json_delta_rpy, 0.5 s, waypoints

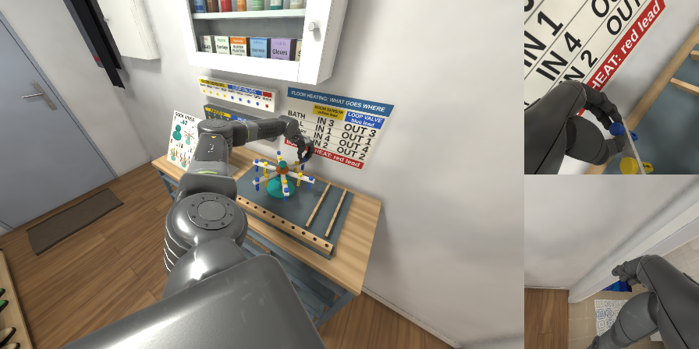R 540 -176 609, -1 0 -100, 100 0 -1, 96, tips 15 -12 123, 21 106 124, 4 106 125, -13 107 122, -28 104 102. L 502 616 146, 5 0 -100, -99 -12 -5, 15, tips 15 -32 124, 24 -63 125, 6 -61 125, -10 -43 56, -22 -41 51. Base. Head 65 40. Camera 28 79 633, 32 69 -65, 90 -43 0

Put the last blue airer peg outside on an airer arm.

{"right": {"position": {"x": 0.5, "y": 0.4, "z": -0.1}}, "left": {"position": {"x": -68.4, "y": 7.1, "z": 100.5}, "rotation": {"roll": -0.5, "pitch": 0.3, "yaw": 5.4}, "grip": 0.32, "thumb": {"thumb_x": -0.1, "thumb_y": 7.0, "thumb_z": 0.0}, "index": {"index_x": -0.3, "index_y": -4.9, "index_z": 0.0}, "middle": {"middle_x": 0.0, "middle_y": -7.8, "middle_z": 0.0}, "ring": {"ring_x": 1.1, "ring_y": 4.2, "ring_z": 6.2}, "little": {"little_x": -0.1, "little_y": 1.2, "little_z": 4.3}}, "base": {"forward": 0.0, "left": 0.1, "turn_left": 0.0}}
